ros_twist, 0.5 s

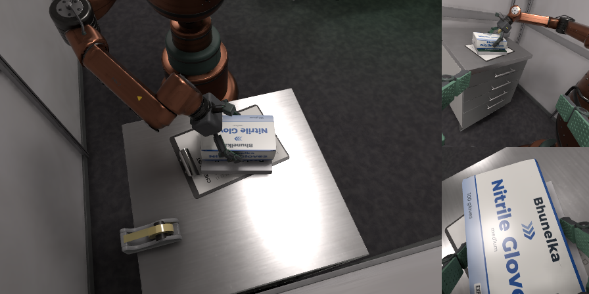R 583 -585 60, 49 29 -82, 51 -86 0, 138. L 438 64 279, -8 -94 -33, -100 7 4, 138. Camera 767 -987 839, -24 40 -88, 86 51 -1

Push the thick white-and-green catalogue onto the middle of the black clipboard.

right_twist: {linear: {x: -0.031, y: 0.007, z: 0.119}, angular: {x: 0.00, y: 0.00, z: -0.24}}
right_gripper: {position: 0.138}
left_twist: {linear: {x: 0.000, y: 0.000, z: 0.000}, angular: {x: 0.00, y: 0.00, z: 0.00}}
left_gripper: {position: 0.138}
